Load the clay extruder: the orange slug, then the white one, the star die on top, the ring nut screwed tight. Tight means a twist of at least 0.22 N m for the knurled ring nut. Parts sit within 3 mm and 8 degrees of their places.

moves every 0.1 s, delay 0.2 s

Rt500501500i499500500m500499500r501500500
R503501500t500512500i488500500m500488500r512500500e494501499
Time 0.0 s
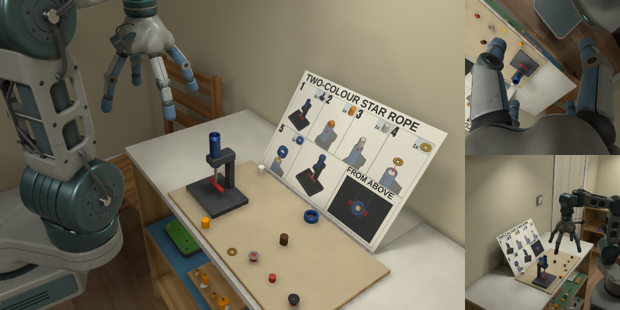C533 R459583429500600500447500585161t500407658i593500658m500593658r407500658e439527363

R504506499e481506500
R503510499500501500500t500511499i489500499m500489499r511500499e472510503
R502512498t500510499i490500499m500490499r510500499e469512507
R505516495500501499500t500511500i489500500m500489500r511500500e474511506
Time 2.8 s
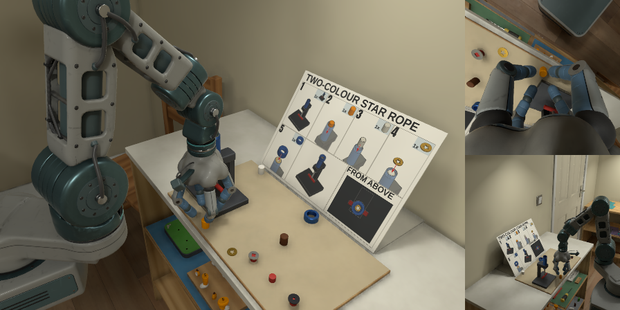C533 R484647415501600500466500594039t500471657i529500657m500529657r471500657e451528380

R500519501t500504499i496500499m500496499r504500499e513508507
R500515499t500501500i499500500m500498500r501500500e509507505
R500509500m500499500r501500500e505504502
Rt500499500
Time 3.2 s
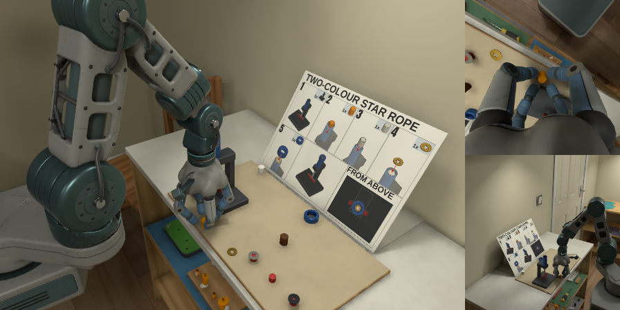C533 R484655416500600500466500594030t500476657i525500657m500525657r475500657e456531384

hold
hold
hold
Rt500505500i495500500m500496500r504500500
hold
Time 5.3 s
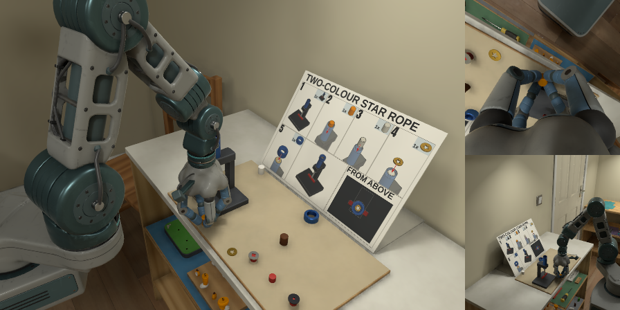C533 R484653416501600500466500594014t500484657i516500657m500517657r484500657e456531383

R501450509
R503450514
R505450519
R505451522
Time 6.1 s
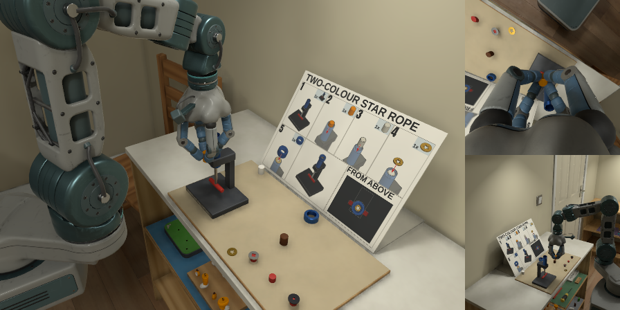C533 R486613428501600500466500594014t500485657i516500657m500517657r484500657e443527372

R507491533
R504501523
R502504511
hold
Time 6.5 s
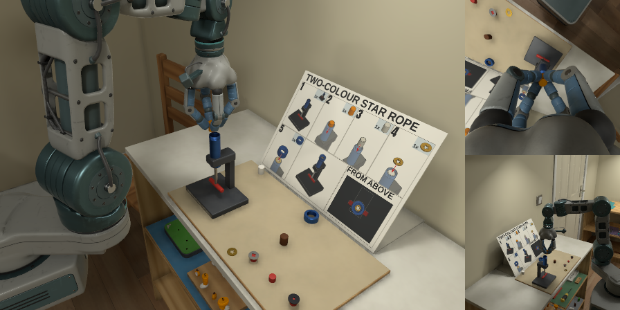C533 R488605442500600500466500594014t500485657i516500657m500517657r484500657e447527382

Rt500507497m500488494
hold
hold
hold
hold
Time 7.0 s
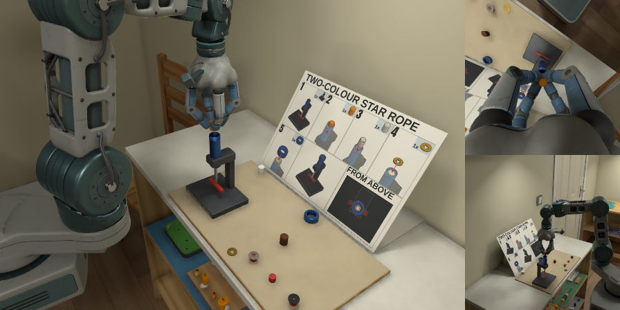C533 R489606443500600500466500594014t500485657i516500657m500517657r484500657e448528385

R501505501
R502510501
R501513500
R500511500
R500506500
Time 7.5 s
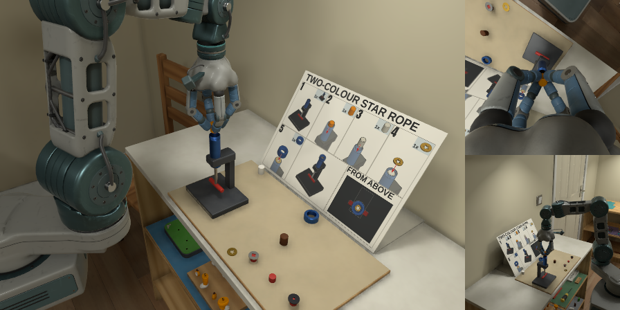C533 R489608444500600500466500594014t500485657i516500657m500517657r484500657e448528386

hold
hold
Rt500506498i491500496m500491496r508500496
Rt500502500i497500499m500497499r503500499
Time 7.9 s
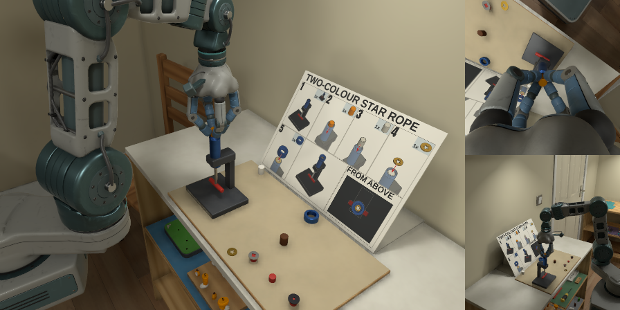C533 R489611444500600500466500594014t500485657i516500657m500517657r484500657e449528386

Rt500499500i501500500m500501500r499500500
Rt500497500i503500500m500503500r497500500
Rt500495499i505500499m500505499r495500499
Rt500486499i513500499m500513499r487500499
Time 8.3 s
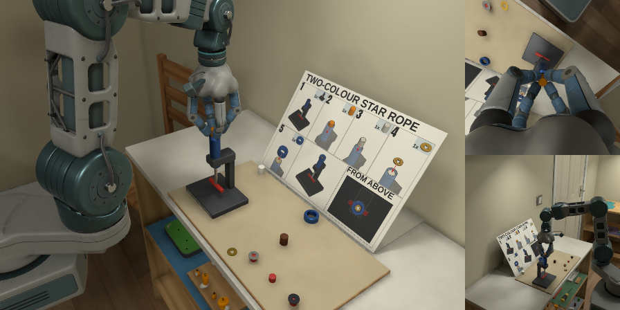C533 R489611444500600500466500594016t500483658i518500658m500519658r482500657e449528386

Rt500488500i511500500m500510500r490500500
Rt500492500i507500500
Rm500502501
hold
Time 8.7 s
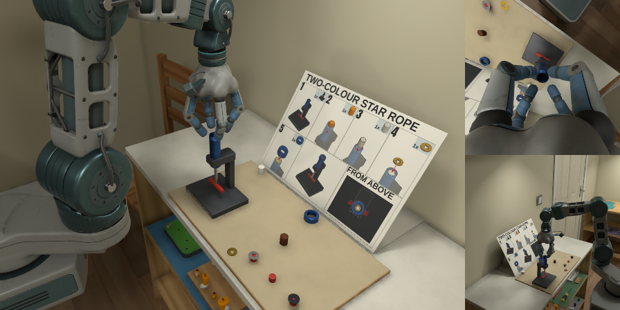C533 R489611444500600500466500594039t500471657i528500657m500529657r472500657e449528386

hold
hold
R502492502500493500500
R507485506500486500500
R520487517500483500500
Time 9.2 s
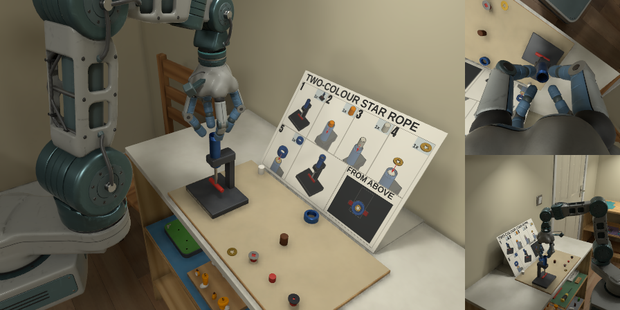C533 R489610444500600500465500594041t500470657i529500657m500530658r471500657e449528386

R531498528500482500500
R535516532500481500500
R531531529500481500500
R527541523500481499500
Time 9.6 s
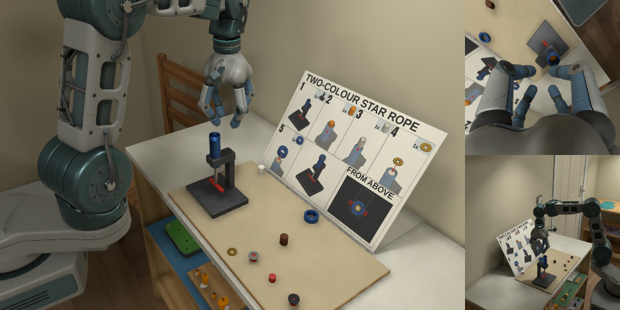C533 R499607452500600500443500582041t500470657i529500657m500530658r471500657e454530393

R524547519500480499500
R522548517501480499500
R521548517501481499500
R520547517501481499500
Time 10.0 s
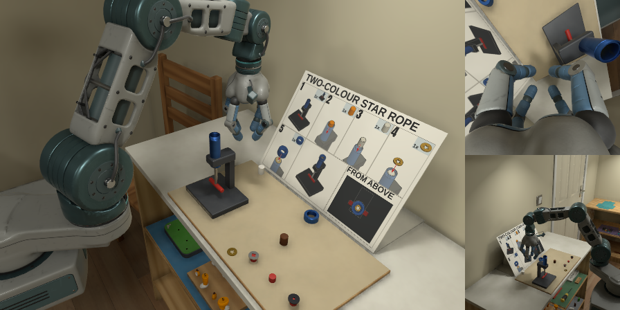C533 R509624462499600499422500562041t500470657i529500657m500530658r471500657e464539407

R519544517501481499500
R515534513501482499500
R510523508501485499500
R505512504501491499500e505511503
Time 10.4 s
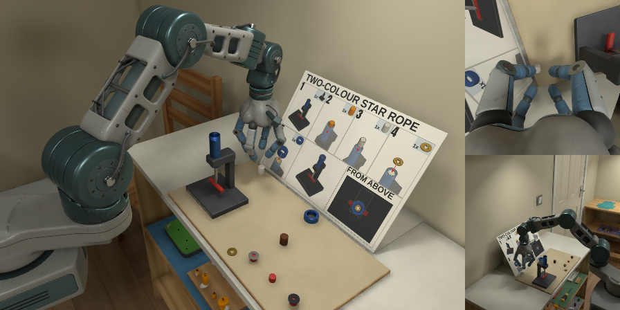C533 R518643469499600500408500538041t500470657i529500657m500530658r471500657e473550417

hold
hold
R499500500500500500500
hold
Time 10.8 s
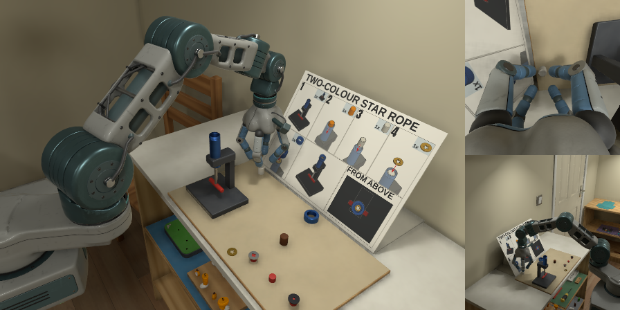C533 R520647470500600500404500528041t500470657i529500657m500530658r471500657e476555420

R500500500
hold
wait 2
R500506500500499500500t500504500i496500500m500495499r504500500
R501512500
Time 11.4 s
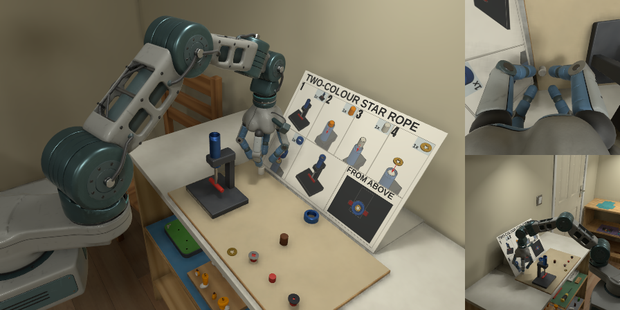C533 R519647470500600500404500528041t500470657i529500657m500530658r471500657e476555420

R501517499500498500500t500504500i496500500
R501517499500497500500t500503499i496500499m500495499r504500499
R500515499500497500500t500508497i487500495m500487495r512500495
R500510500500498499500t500503499i496500499m500496499r504500499
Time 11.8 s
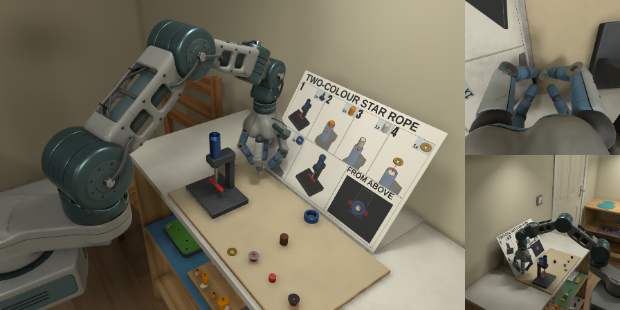C533 R520653470500600500403500525033t500474657i525500657m500526657r475500657e477557420

Rt500506498i490500496m500491496r509500496
Rt500496502i506500503m500506503r494500503
hold
Ri509500503m500508503r492500503
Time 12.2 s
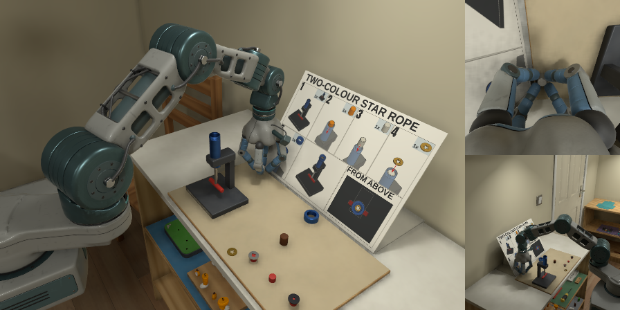C533 R520656470500600500403500523018t500480655i517500654m500517654r482500654e477559421

Rt500503501i498500502m500498502r501500502
Ri496500501m500496501
Rt500505500i495500500r505500500
Rt500505500i494500500m500494500r506500500
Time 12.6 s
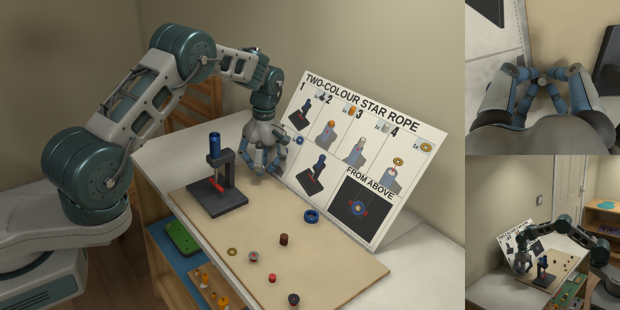C533 R520656470500600500403500523026t500477658i523500658m500522658r477500658e477559421

Rt500505500i494500500m500494500r506500500
Rt500505500i494500500m500494500r506500500
Rt500501499i497500499m500497499r502500499
Rt500504497i493500496m500493496r507500496
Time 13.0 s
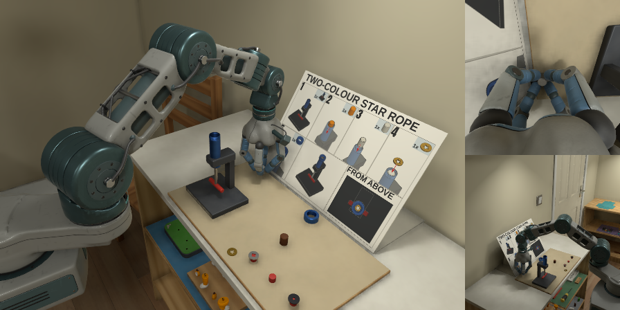C533 R520656470500600500403500523016t500482658i517500659m500517659r482500658e477559421

Rt500507496i488500493m500488493r511500494
Rt500509496i487500492m500486492r513500493
Rt500508496i487500493m500487493
R500499500
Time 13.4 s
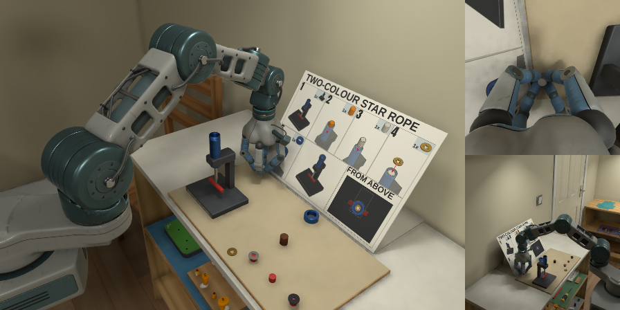C533 R520656470500600500403500523014t500483657i516500658m500516658r483500658e477559421

R500491500i488500494
R499481499t500507497
R494469495500503500500
R489461490500508500500
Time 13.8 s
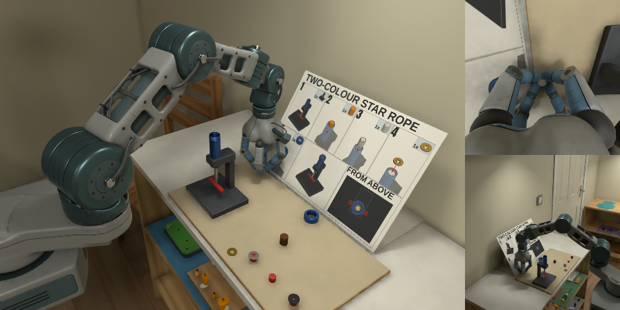C533 R520654470501600500403500523013t500484657i516500657m500516658r484500657e477558421

R484457486500512501500
R480456483500514501500
R478457482500516501500
R476458483500518500500
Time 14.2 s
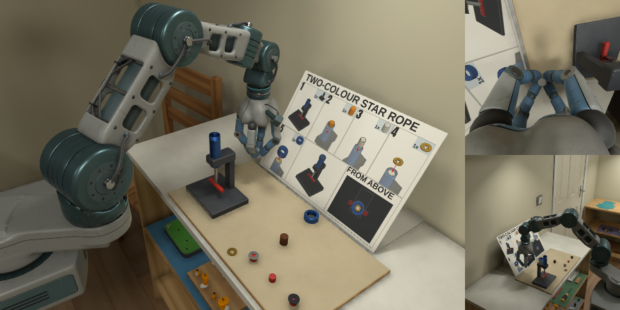C533 R515638466500600501406500535014t500483657i516500657m500516658r483500657e472548415

R477460483499519501500
R478460482499520501500
R477459481499520501500
R474461479499519501500
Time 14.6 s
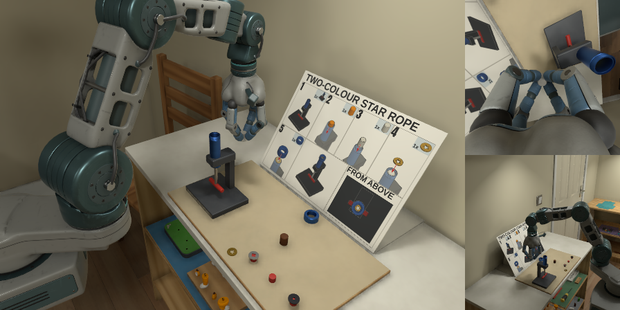C533 R505620458501600501419500558014t500483657i516500657m500516658r483500657e463537404

R471469477499517501500
R471480476500516501500
R477492480500513501500e487494475
R485502486499510501500
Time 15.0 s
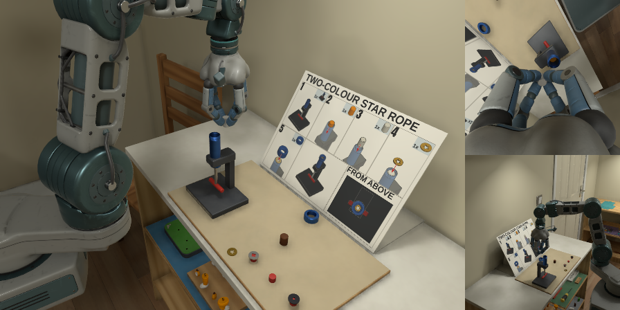C533 R494606449501600501437500578014t500483657i516500657m500516658r483500657e453530393

R493505493499506501500
hold
hold
hold
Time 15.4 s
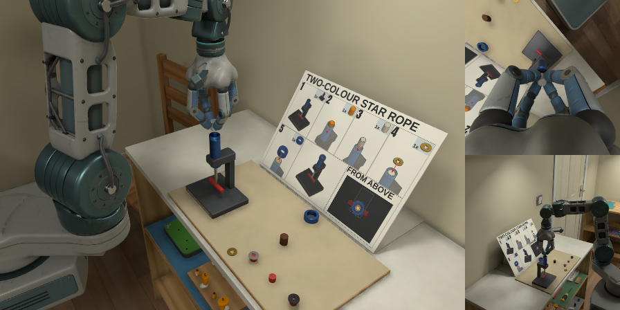C533 R489606444501600500447500585014t500483657i516500657m500516658r483500657e449528385

hold
hold
hold
R501505499
R501510499
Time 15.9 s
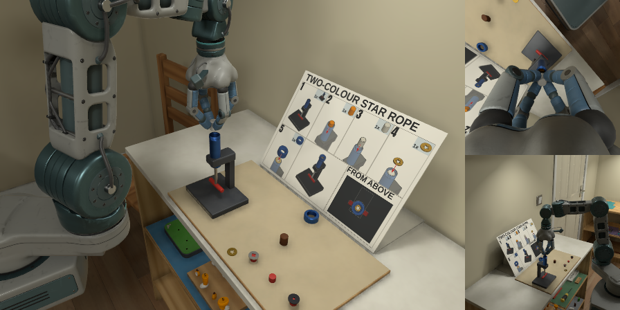C533 R489606444500600500447500585014t500483657i516500657m500516658r483500657e449528385

R501512499
R500511499
hold
R500502499
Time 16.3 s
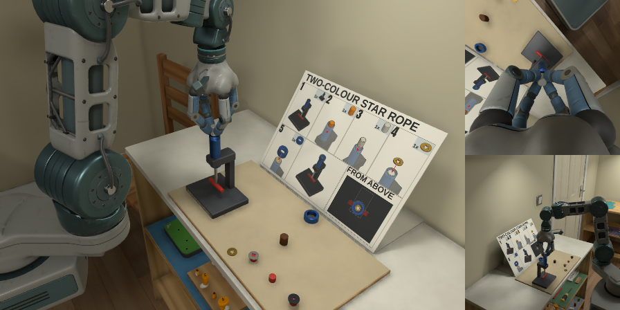C533 R489610444500600500447500585014t500483657i516500657m500516658r483500657e449528385

hold
R500500500
hold
Rt500507497i494499497m500488494r506499497
Rt500495502i505499502m500499500r495499502
Rt500469508i541500508m500527507r462500508
Rt500446506i586500496m500555506r421500499
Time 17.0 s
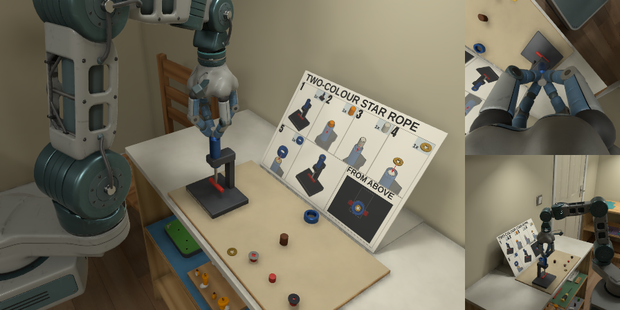C533 R489611444500600500447500585014t500483657i516500657m500516658r483500657e449529385

Rt500433498i589500487m500564502r404500480
Ri573500473
Rt500474493m500534492
Rr486500490
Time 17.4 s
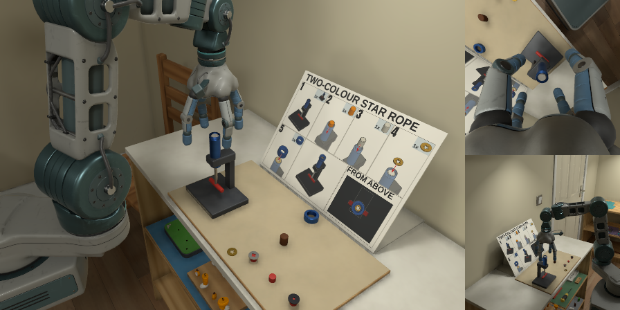C533 R489611444500600500447500585108t500432664i585500661m500559665r417500662e449529385

hold
R500499499t500505499i503500497m500498498r495500496
R501493495t500512500m500489499
R502486489t500512500
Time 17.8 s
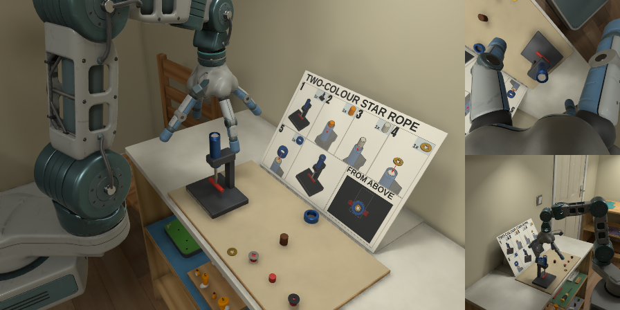C533 R489611444500600500447500585161t500407657i623500639m500592658r380500641e449529385

R506485474t500512500m500489500
R510490459t500512500m500488500
R512499450t500512500m500488500
R512508449t500512500m500488500
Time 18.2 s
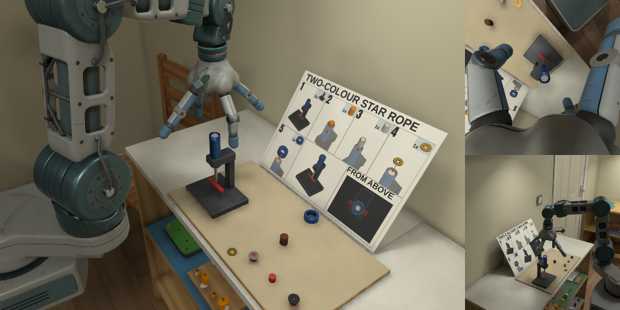C533 R490606438501600500447500585141t500421658i624500638m500580657r376500638e448528381

R511519453t500512500m500488500
R509529458t500512500m500488500
R507539466t500512500m500488500
R506545473t500512500m500488500
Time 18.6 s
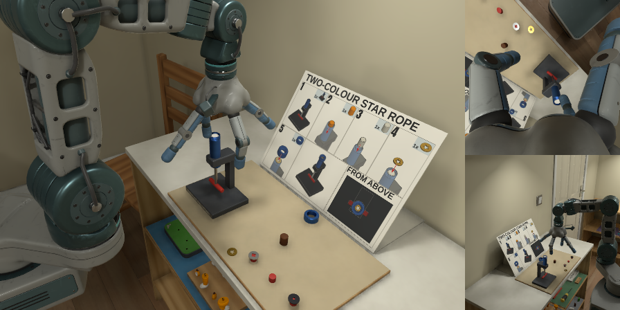C533 R495609418500600501447500585112t500436658i624500638m500567658r376500638e445527369

R506548478t500512500m500488500
R507549479t500512500m500488500
R505548480t500512500m500488500
R504544482t500512500m500488500
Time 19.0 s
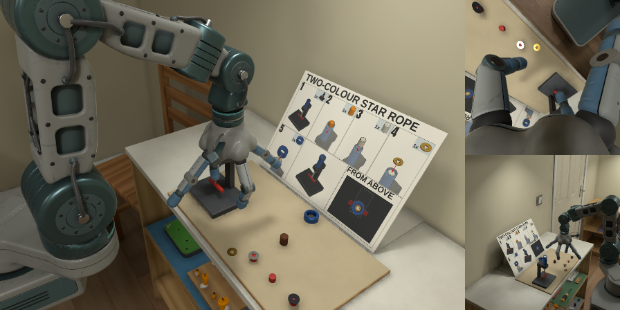C533 R498628405500600500447500585083t500451658i624500638m500553658r376500638e448528367

R503533486t500513500m500487500
R502522490t500513500m500488500
R501511495t500506500m500487500
Rt500505500m500494500
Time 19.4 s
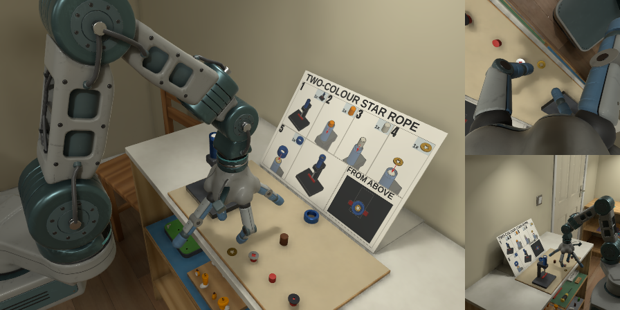C533 R500646398500600500447500585054t500466658i624500638m500538658r376500638e457530370

Rm500494500
Rt500504499m500496499
Rt500508497i497500502m500489496r503500503
Rt500501500i499500500m500498500r499500500
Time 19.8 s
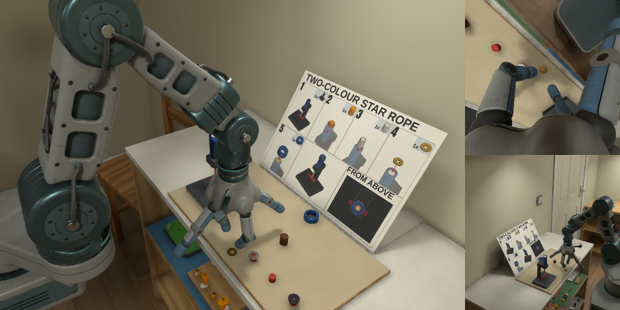C533 R501649396500600500447500585035t500474658i624500638m500528658r376500638e458531370

Rt500498501i500500499
hold
Ri501500500
Ri499500502
